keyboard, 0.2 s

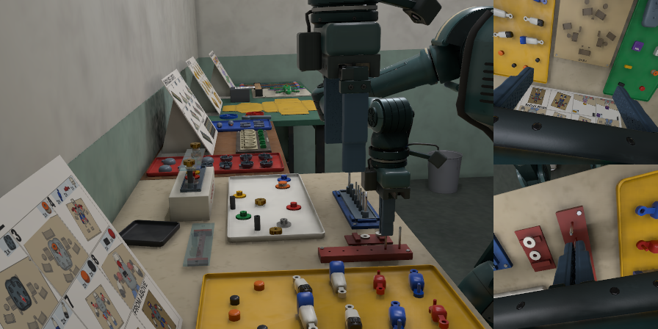R 243 372 903, 0 100 0, 2 0 -100, 3. L 94 124 527, 0 100 0, -1 0 -100, 110. Base. Camera 429, -1 26 97, 100 4 0

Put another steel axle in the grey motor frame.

R> r12 s1 x3
